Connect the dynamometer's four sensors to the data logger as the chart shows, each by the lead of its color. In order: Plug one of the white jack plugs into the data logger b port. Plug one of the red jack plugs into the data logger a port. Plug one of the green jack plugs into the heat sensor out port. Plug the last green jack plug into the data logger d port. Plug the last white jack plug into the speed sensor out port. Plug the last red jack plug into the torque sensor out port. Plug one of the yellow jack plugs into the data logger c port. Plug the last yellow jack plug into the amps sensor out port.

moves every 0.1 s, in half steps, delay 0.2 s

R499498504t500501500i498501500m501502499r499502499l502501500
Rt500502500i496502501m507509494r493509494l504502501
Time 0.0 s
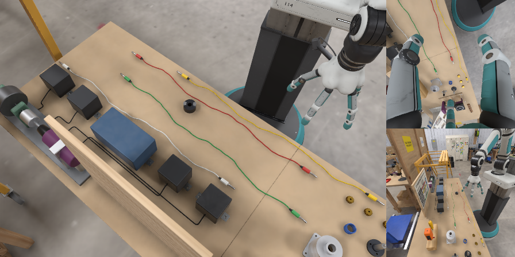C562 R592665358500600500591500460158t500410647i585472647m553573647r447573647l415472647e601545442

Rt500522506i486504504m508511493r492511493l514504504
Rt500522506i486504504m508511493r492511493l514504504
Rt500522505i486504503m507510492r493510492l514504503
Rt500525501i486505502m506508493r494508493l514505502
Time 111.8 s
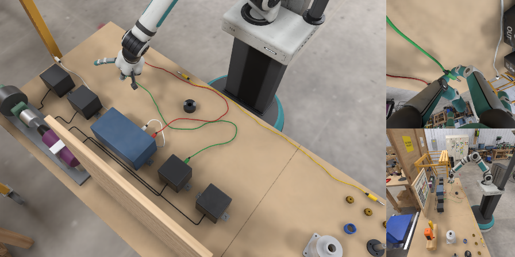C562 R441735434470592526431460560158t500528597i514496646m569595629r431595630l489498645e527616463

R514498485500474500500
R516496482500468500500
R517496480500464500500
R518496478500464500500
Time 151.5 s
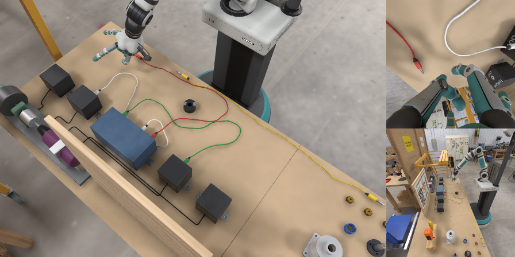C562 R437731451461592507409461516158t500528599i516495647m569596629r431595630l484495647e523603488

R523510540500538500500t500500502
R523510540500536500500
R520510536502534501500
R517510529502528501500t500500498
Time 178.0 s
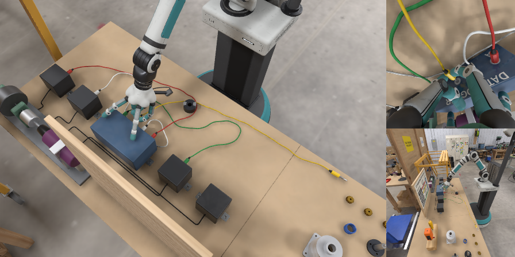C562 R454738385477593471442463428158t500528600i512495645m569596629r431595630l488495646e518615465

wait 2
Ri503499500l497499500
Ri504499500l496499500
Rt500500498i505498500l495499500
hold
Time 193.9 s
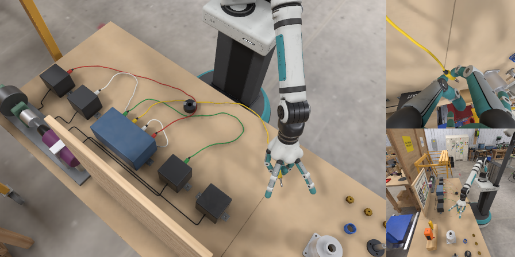C562 R575733330503592462506462408158t500528599i512497645m569595629r431595630l487496645e561625443

R433496494499538502500
R437500496502536501500
R438502497502536501500
R437504499499538502500
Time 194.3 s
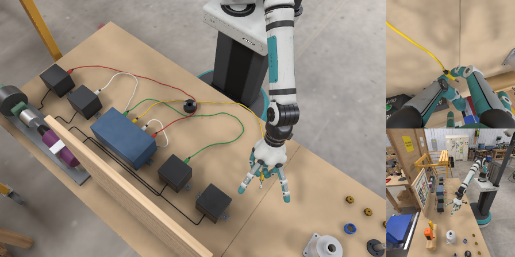C562 R561733329492593463479462410158t500528599i512497645m569595629r431595630l487496645e557625441

R438504502499538502500
R441508504500536500500
R446512504502532501500
R458514503502526501500
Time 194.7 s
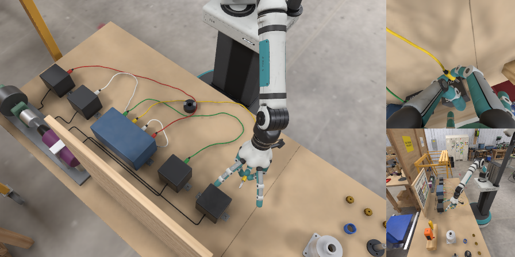C562 R547735328482593467456462419158t500528599i512497645m569595629r431595630l487496645e554627439

R473514502500520500500
R487508502
R496500502499502502500
hold
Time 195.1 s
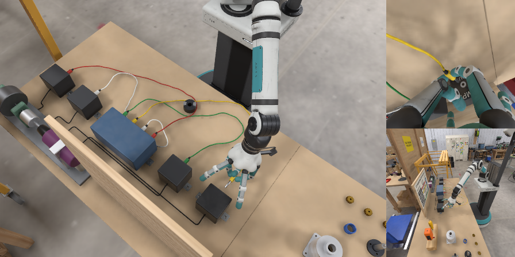C562 R539738328477593471442463428158t500528599i512497645m569595629r431595630l487496645e552631437

hold
hold
R495494490
R489492479
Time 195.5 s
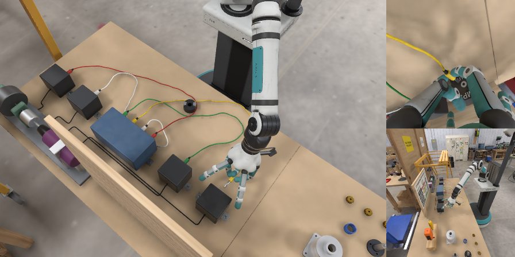C562 R539738328476593471442463428158t500528599i512497645m569595629r431595630l487496645e552631436

R486496480
R488498486
R489500491
R488500493
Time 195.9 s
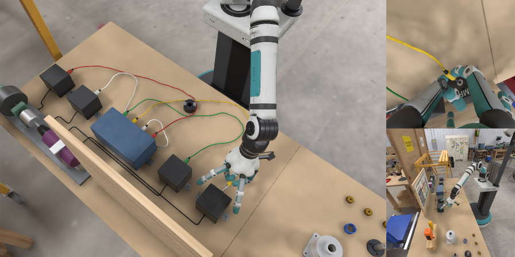C562 R537738324476593471442463428158t500528599i512497645m569595629r431595630l487496645e551634434

R488498493
R488498493
R489498491
R491498492
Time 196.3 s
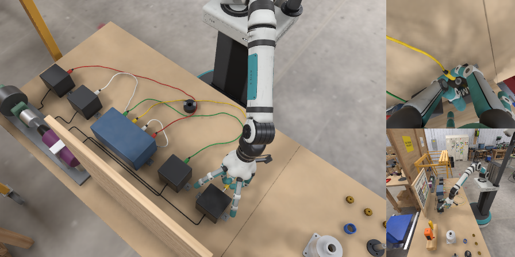C562 R535738322476593471442463428158t500528599i512497645m569595629r431595630l487496645e550636433

R493496496
hold
hold
hold
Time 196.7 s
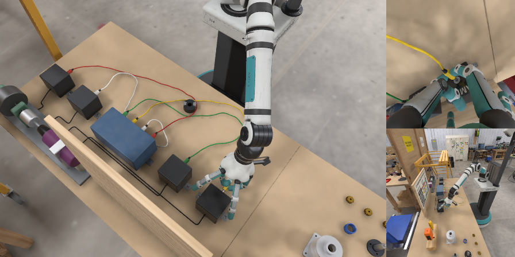C562 R533738321477593471442463427158t500528599i513494645m569595629r431595630l488494646e550637432

Rt500499498i505498500l497499500
Rt500499499l496499500
Ri505499500l495499500
R501498503t500500501l497500500
Rt500501502i500501501l500501501
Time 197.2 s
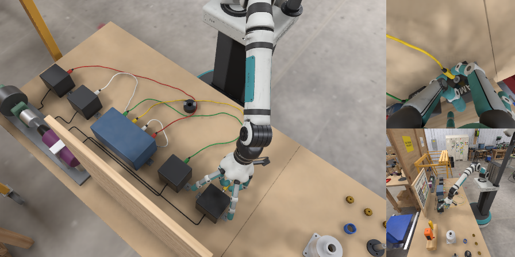C562 R533738320476593471442463428158t500527598i516493645m569595629r431595630l485493645e549638432

Rt500501501i498502501
Rt500500498
Rl501501500
Rt500499499
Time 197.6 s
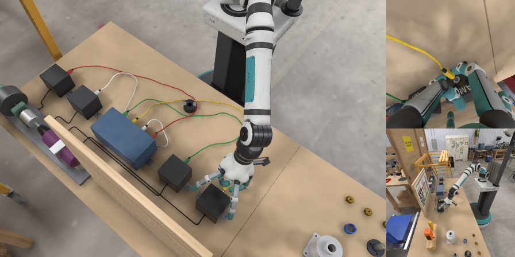C562 R533738320476593471442463428158t500528600i517494646m569595629r431595630l484494646e549638432

hold
Rt500500502
Ri500500501
R501498505
R507500511t500500499
R514500520t500500498
